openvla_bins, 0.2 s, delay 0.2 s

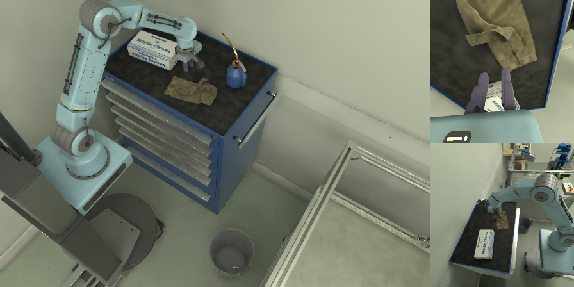R -116 -309 1399, -2 54 84, -59 67 -45, 24. Base. Camera 2095, 2 -53 -85

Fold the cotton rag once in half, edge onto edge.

141 132 137 128 128 128 84 128 128 128
